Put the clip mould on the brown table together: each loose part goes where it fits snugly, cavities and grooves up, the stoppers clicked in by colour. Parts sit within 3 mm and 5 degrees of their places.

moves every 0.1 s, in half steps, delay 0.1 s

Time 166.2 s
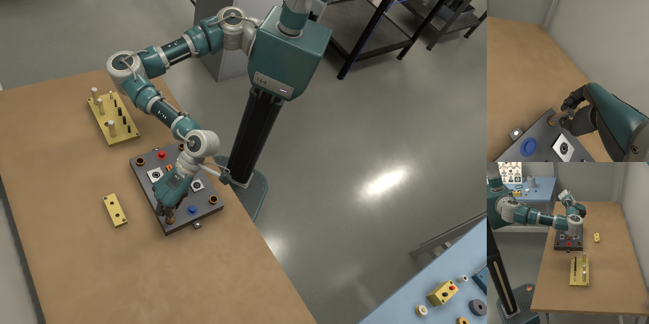C554 R496717351498600497437497423011t516533624i524558625m506560625r490543556l478542551e457674433

R504508501
R504508501
R504508501t501515495m500493497
R502508501
R502508501
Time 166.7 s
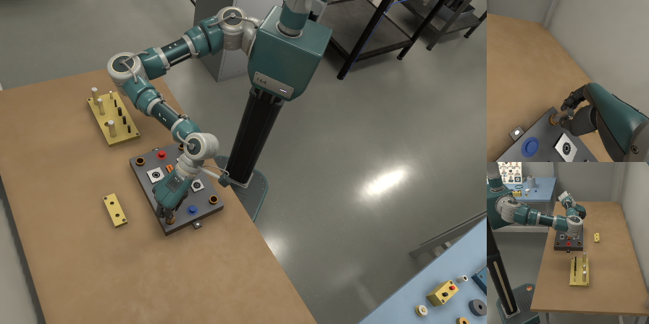C554 R496719351498600497437497423011t515533624i524558625m507560625r490543556l478542551e457675433

R502510501
R504510501
R504508501
R504508501
R502508501
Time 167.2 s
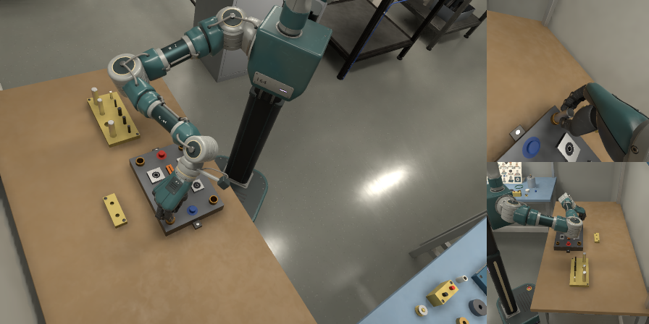C554 R496722351498600497437497423011t515532624i524558625m507560625r490543556l478542551e457677434

R502508501
R503508503
R503506503
R504504501
hold
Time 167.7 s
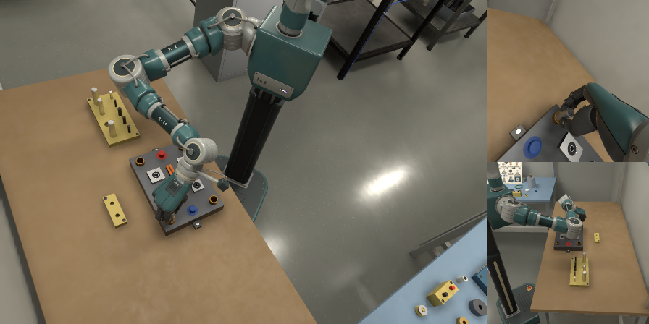C554 R496725351498600497437497423011t515533624i524558625m507560625r490543556l478542551e457678434

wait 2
R502496501t501508498i499496499m500496499
R502494501t499500500i500499500m500499500
R502490501t500499500i500501500m500501500
R504486501t500498500i500502500m500502500
R504476501m500502499e497484497
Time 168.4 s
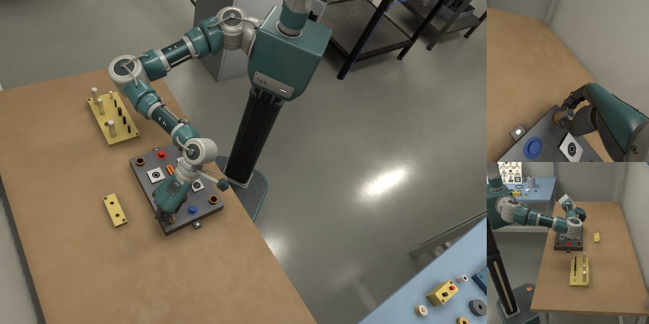C554 R496724351498600497437497423014t515530625i525559626m507561626r490543556l478542551e457678434

R501466503t500498500i500503500m500503500
R496458509t500494500i500509500m500507500r500500503l500499503
R490458520502498501500t500499500i500503500m500501500
R475464538502494501500t500495500i499507500m500505500r500499503l501497504
R459472557500492500500r500498506l501499505
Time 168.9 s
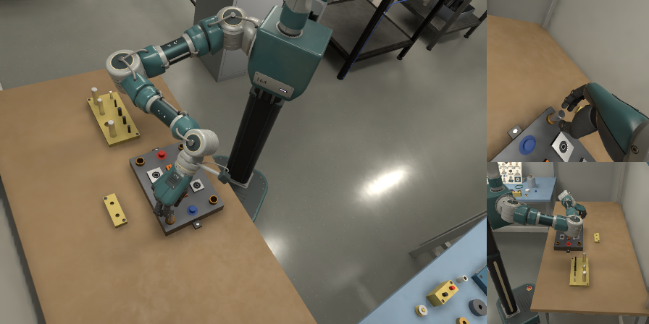C554 R495716352498600497437497422025t515526625i524566626m507567626r490542558l478541553e455673435

R446482576500490500500m499504500r500499504l501500503
R442488585501488498500i500502500r500500504l500500503e455472611
R439492586503488499500r500500502
R440494584503488499500r500500502l501499502
R440496584502490501500l501500502
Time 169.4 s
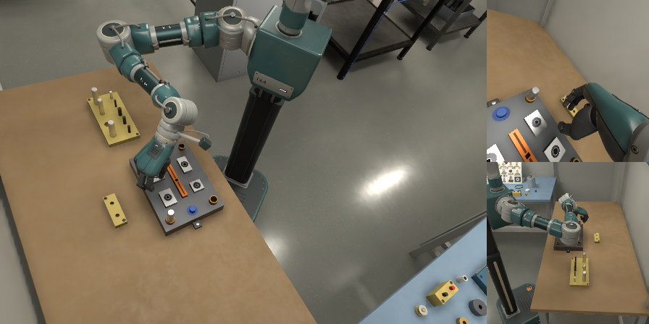C554 R480711371499600498445497417031t515524625i524570626m506570626r490541564l478539558e445667460

R439498586500490500500r500500502
R439498586501488498500r500499501
R439498586503488499500r500499501
R439500586502490501500
R439500586500490500500
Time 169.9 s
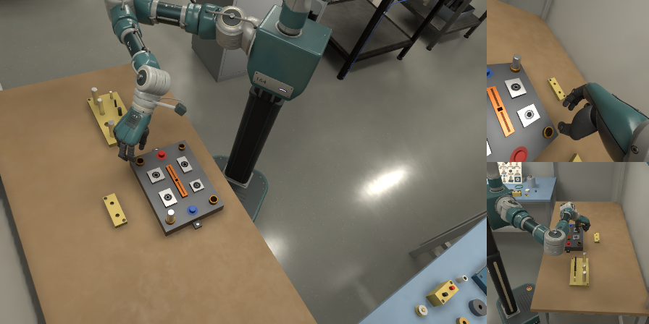C554 R462710396499600499455499411032t515523625i524570626m506570626r490540566l479539560e445656499

R439502586501488498500
R438502583501488498500
R442506580500490500500e548460582
R446510576502492501500
R455514562502492501500
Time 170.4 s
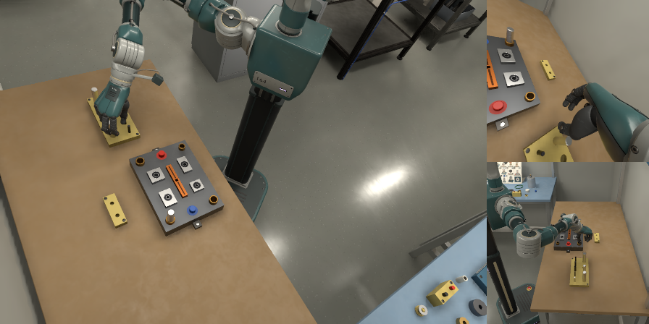C554 R447711416500600499463499407032t515523625i524570626m506570626r490540566l479539560e454645520

R468520545500494500500
R484522524500496500500
R496522509
hold
R503504499
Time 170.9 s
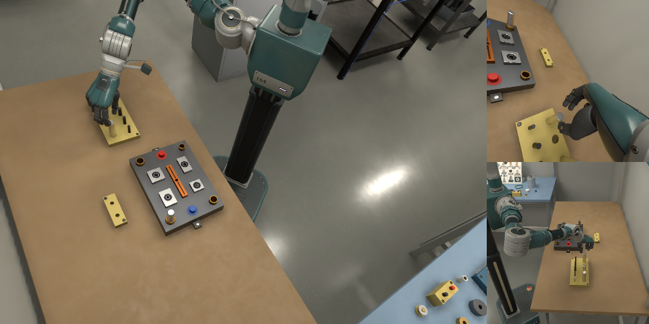C554 R439716427500600500467500405032t515523625i524570626m506570626r490540566l479539560e459641527

hold
hold
hold
R504508500
R504518500
R503532499
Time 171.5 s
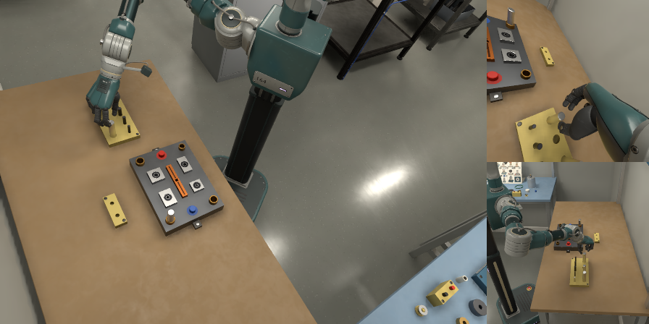C554 R439718426500600500467500405032t515523625i524570626m506570626r490540566l479539560e459641526

R502540501
R502534501
R502522501t500504500i500496500m500496500
R503512499t500506500i500494500m500494500
R504506500t500506500i500494500
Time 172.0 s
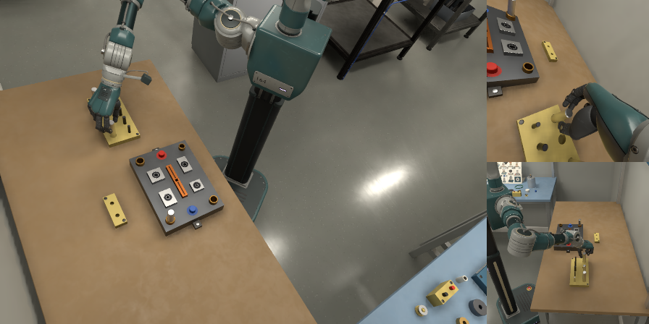C554 R439726426500600500467500405028t515525625i524568626m506569626r490540566l479539560e457643524

R504502500t500506500i500494500m500494500
Rt500505500i500494500m500494500
Rt500505500i500494500m500494500
Ri500493500m500494500
Rt500504499i500497499m500498499
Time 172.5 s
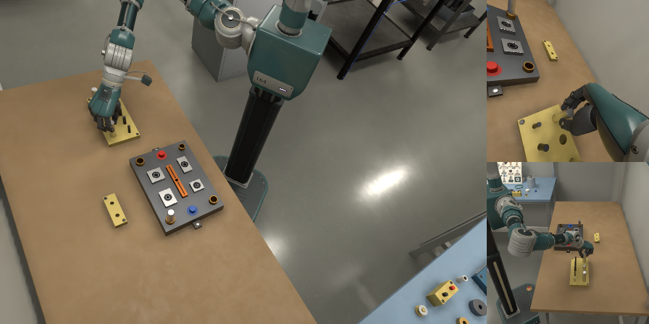C554 R439727426500600500467500405014t515531625i524560626m506561626r490540566l479539560e456643523

R502500501t501510497i499496498m500496497r500500499l500500499
Rt502516494i498495497m500494496r500500497l500500497
Rt502517494i498493497m500493496l501500497
Rr500500497
R504490500t501514496m500492497r500500497l501501497
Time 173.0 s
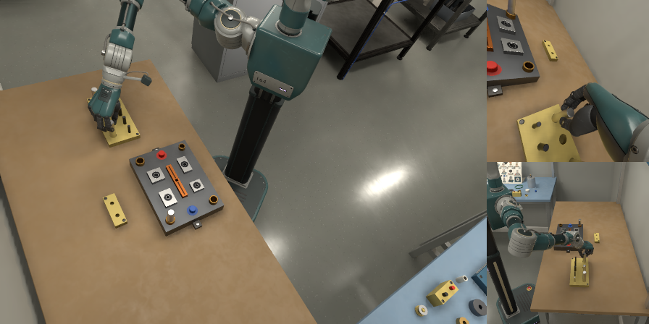C554 R439727426500600500467500405012t515533624i524559625m506560625r490540563l479539557e456643523

R504482500
R503468499r500500497
R503458499r500500497l500500498
R508444497e511496515
R514436490e511500517
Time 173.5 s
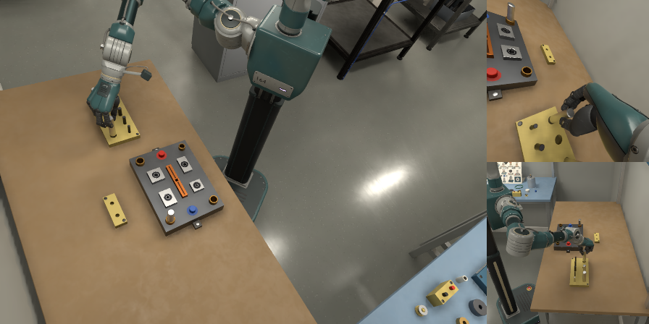C554 R439720426500600500467500406012t515533624i524559625m507560626r490540559l479540554e458642525

R530434473t501515495r500501498l500501498
R548444454
R565460435
R576480424498500499500
R579494423r499501499l500501499
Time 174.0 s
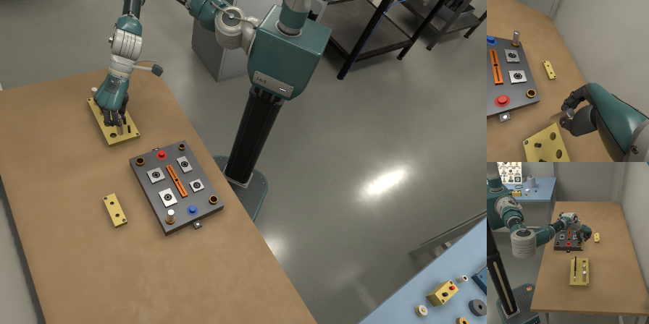C554 R450707415500600500467500406012t515533624i524559625m507560626r490541557l479541552e455645522

R575502428
R563510441499500502500
R549516456r500502499
R528520477
R514522492
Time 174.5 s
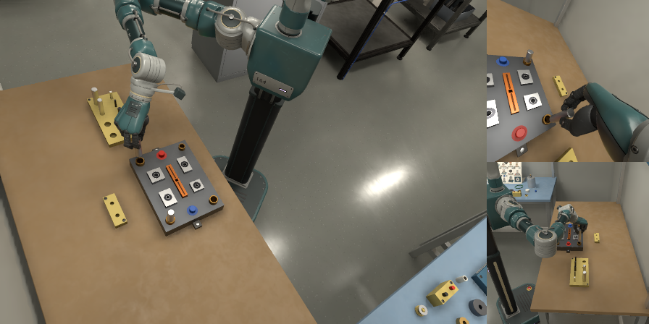C554 R466709399500600499467499406012t515533624i524559625m507560626r490542556l478542551e445655502

hold
R504504501
hold
hold
hold
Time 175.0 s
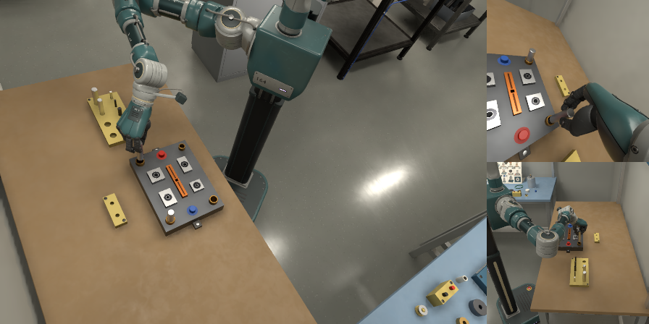C554 R466712399499600499467499406012t515533624i524559625m507560626r490543556l478542551e445656500

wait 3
R502500501501500503500
R502504501500500504500
R504508500
R504508500
R504508501
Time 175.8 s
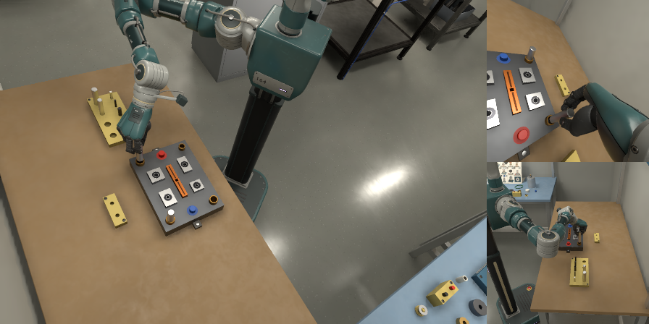C554 R466713398498600499467498406012t515533624i524559625m507560626r490543556l478542551e445656499

R502508501
R502508501
R504508501
R504510501
R504510501
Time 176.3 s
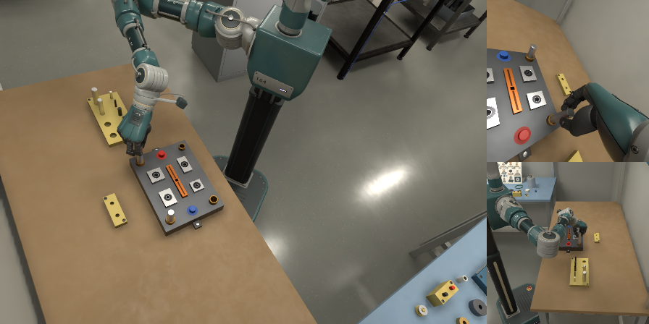C554 R466716398498600499467498406012t515533624i524559625m507560626r490543556l478542551e445657499

R502508501
R502508501
R502508501
R504508501
R504508501
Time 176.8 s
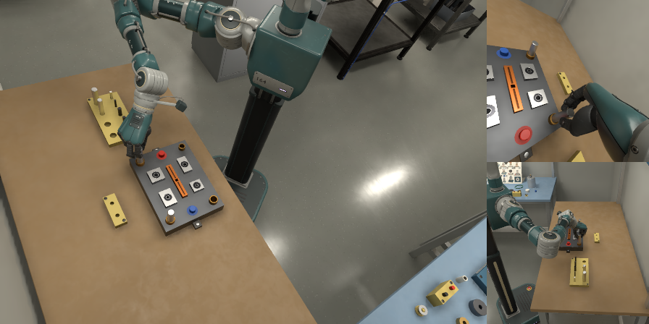C554 R466719398498600499467498406012t515533624i524559625m507560626r490543556l478542551e445658498

R504510501
R502510501
R502508501
R504508501
R504508501
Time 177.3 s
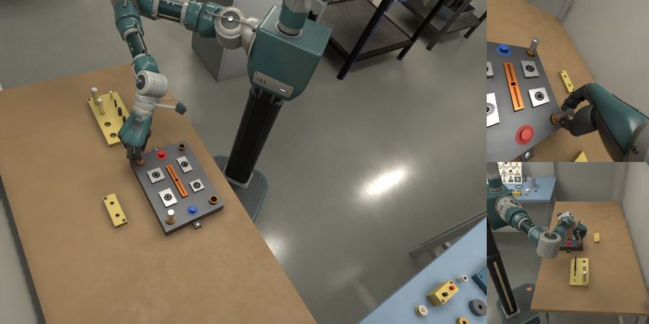C554 R466722398498600499467498406012t515533624i524559625m507560626r490543556l478542551e445658498

R504508501
R504508501
hold
R503500499
hold
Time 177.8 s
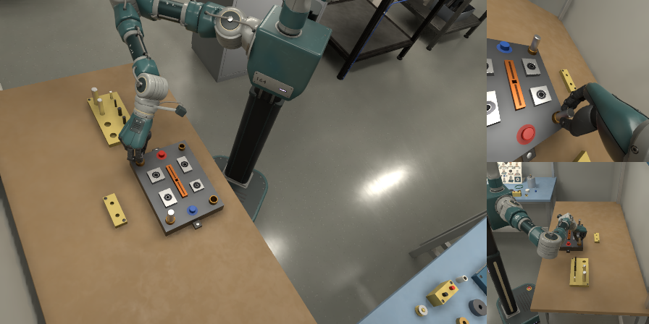C554 R466724399498600499467498406012t515533624i524559625m507560626r490543556l478542551e444659498

R502498501
hold
hold
Rt501507498i500497499m499496498
R504494501t499500500i500499500m500499500
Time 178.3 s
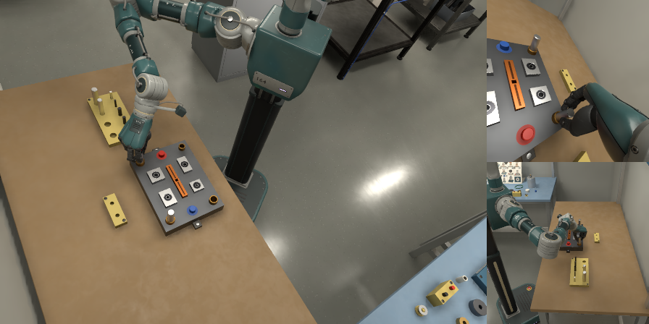C554 R466725398498600499467498406012t515533624i524559625m507560626r490543556l478542551e444659498

R504490501t500499500i500501500m500501500
R504484501t500499500i499502500m501502500
R504474501t500499500i500503500m500503500
R501466503t500498500i500503500m500503500
R496458509500498500500t500493500i500507500m500507500r500498504l500498503
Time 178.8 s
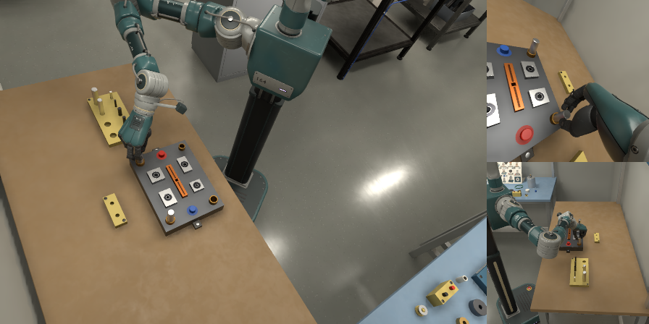C554 R466720399498600499467498406017t515530625i524562626m507563626r490543556l478542551e445658498

R487454518500496500500t500499500i500502500m500501500
R470462540500492500500t500497500i500504500m500503500r500498507l501498506
R453472561501488498500l500500504
R442482579501484498500l501500503e546450599
R436488585500484500500m500501499r500500502l500500502e553452591
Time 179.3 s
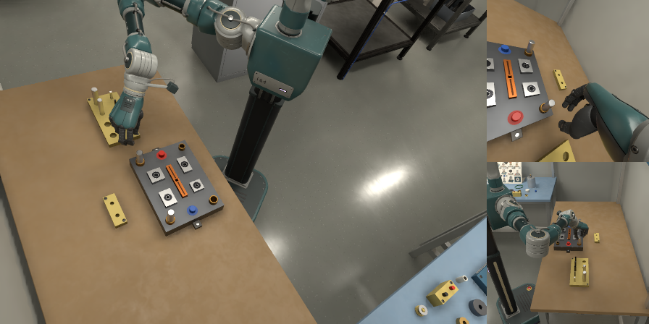C554 R458711408498600499474499403026t515526625i524567626m507568626r490541563l478540556e449650510

R433494586500484500500r500500502e555454581
R430500587501482498500r500500502l500500502e551456562
R431500585501482498500r500500502e546472554
R431502585500484500500e540488545
R434506582500484500500l501499501e533506538
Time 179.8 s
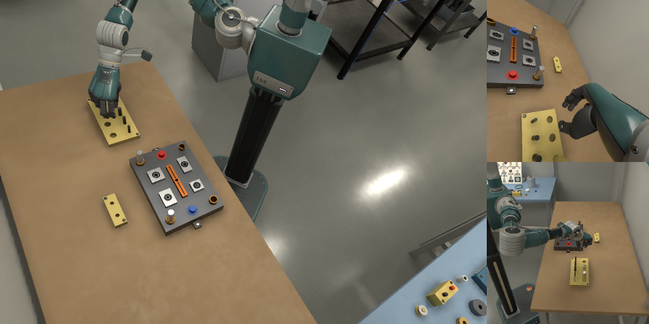C554 R440710431499600499489499401027t515526625i524568626m507568625r490541565l478540559e462639530

R440510578502484501500
R451516562503484499500
R465522547503488499500
R480524524500494500500
R495522509
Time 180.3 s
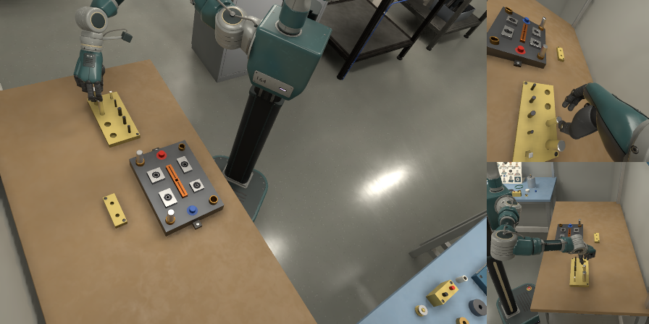C554 R426715448500600500501500400027t515526625i524568626m507568625r490541566l479539560e467642536

R502514501
hold
hold
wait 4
R503498497
hold
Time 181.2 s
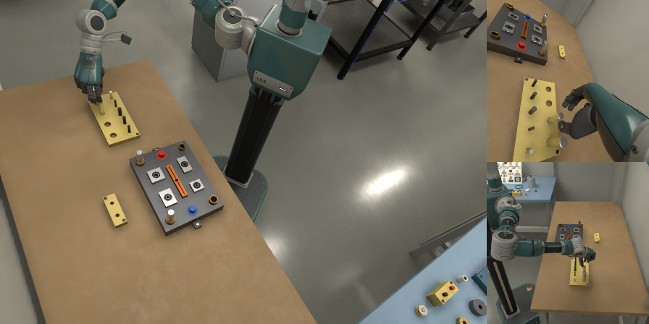C554 R426717449500600500501500400027t515526625i524568626m507568625r490541566l479539560e467643536

hold
hold
R501508498
R503518497
R503530497
R503538499
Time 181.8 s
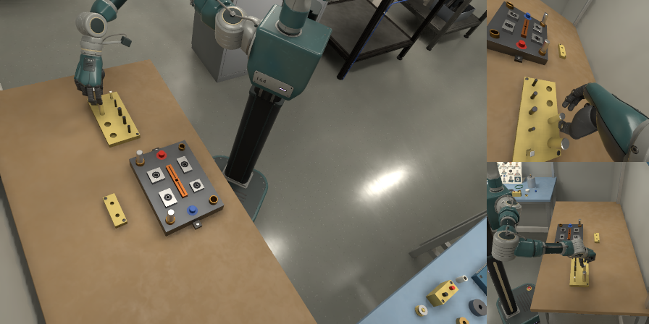C554 R426720448500600500501500400027t515526625i524568626m507568625r490541566l479539560e466643536

R502534501
R502522501t500504500i500496500m500498500
R503512499t500506500i500494500m500495500
R503506499t500506500i500494500
Rt500506500i500494500m500495500
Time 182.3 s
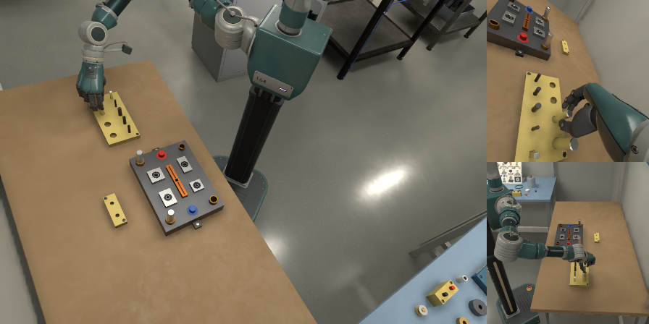C554 R426727448500600500501500400020t515530625i524564626m507565625r490541566l479539560e465644534

Rt500505500i500494500m500495500
Rt500506499i500494499m500495500
Rt500506499i500494499m500495500
Rt500502499i500498499m499500500
Rt501507498i499497499m499498499r500500499l500500499
Rt502513495i498495498m499496497r500500497l500500497
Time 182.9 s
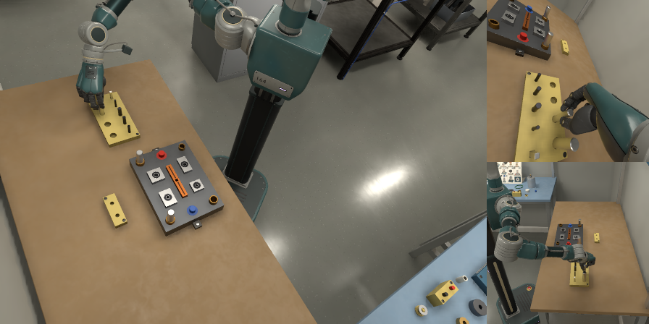C554 R426727448500600500501500400009t515534625i525557626m507560626r490541566l479539560e464644534

Rt502516495i498493498m500493497l501500497
Rr500500497
R503490499t501513496i498492497r500500497l501501497
R503482499
R502470501r500500497
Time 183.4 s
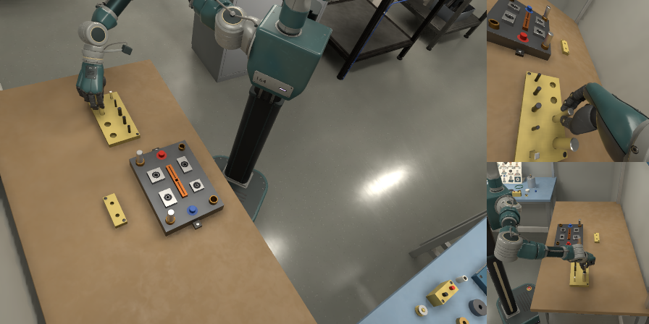C554 R426726448500600500501500400007t515536624i524557626m506560625r490540562l479539556e465644534

R503460499502498501500r500500497l500500498
R508450495500492500500
R518444486500486500500r500501497l500500498
R535444470500478500500
R554452454500470500500
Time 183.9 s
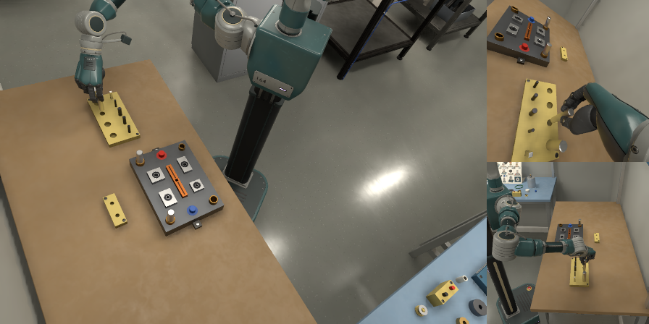C554 R427716447500600500506500400007t515536624i523557625m506560625r490540558l479540553e466643536

R571464443500464500500r499501499l500501499
R580474441500464500500
R586482443500464500500
R588488448498464499500m500493497r500501499l500501499
R593492452498462499500
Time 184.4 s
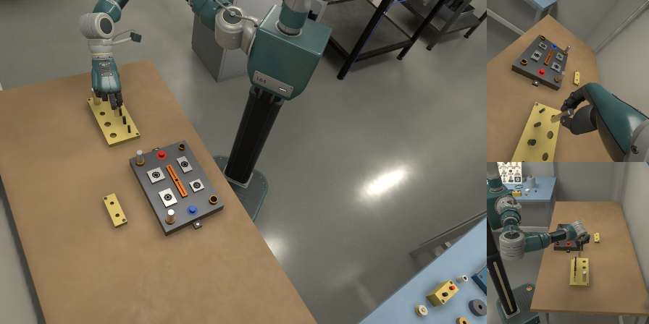C554 R445707434500600500536500407007t515536624i523557625m506560625r490542557l478541551e461644530

R595496457501462498500
R598498462501464498500
R598500467498464499500
R601500472498464499500
R603502477499464497500
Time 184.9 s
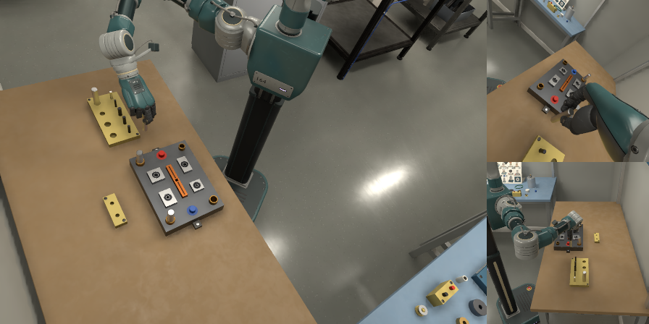C554 R469706422500600499565499424007t515536624i523557625m507560625r490542556l478542551e453648519

R598504484500464500500
R592506488500466500500
R578510493498474499500
R561514498499480497500i499495498m499492496r500501500
R536518501501488498500
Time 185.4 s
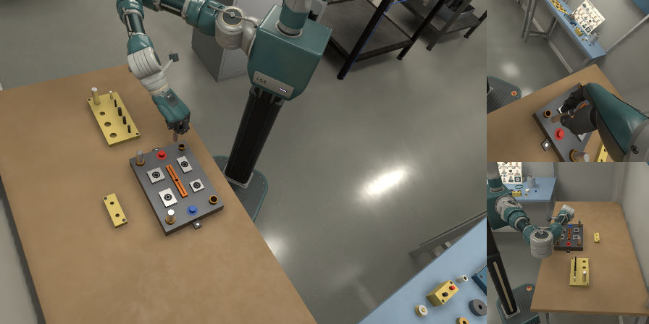C554 R493708418501600499585499447006t515536624i523555625m507561625r490542556l478542551e447653505

R515520501
R504512501
hold
hold
hold
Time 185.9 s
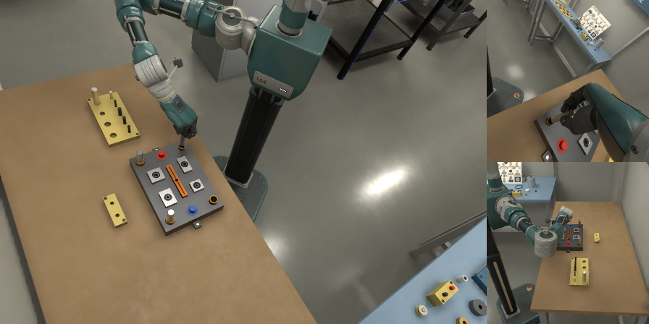C554 R498712418502600500588498452006t515536624i523555624m506560625r490543556l478542551e445655502

Rt500513495i500497499
hold
hold
R504502501
R504504501
R502508501
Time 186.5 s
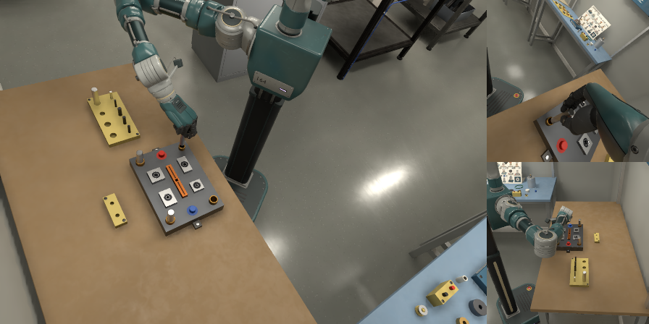C554 R498712418502600500587498452006t515537624i524555625m506561625r490543556l478542551e445655502

R502508501
R504510501
R504510501
R504510501t499512496m500491495
R502508501
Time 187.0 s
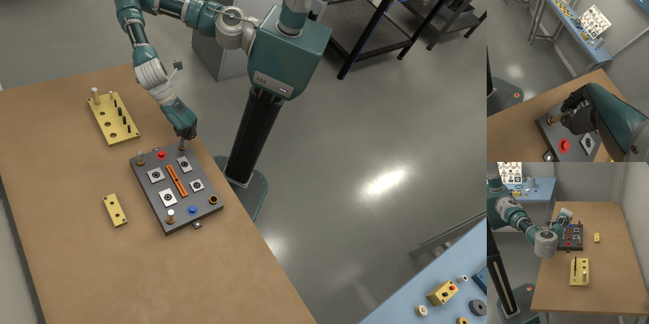C554 R498715418502600500588498452006t515537624i524555625m506561625r490543556l478542551e445655501

R502508501
R502510501
R504510501
R504508501
R504508501
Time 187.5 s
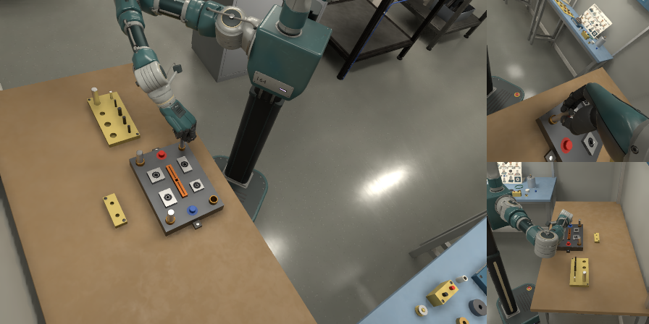C554 R498718418502600500587498452006t515537624i524555625m506561625r490543556l478542551e445656501

R502510501
R502510501
R504510501
R504510501
R504508500
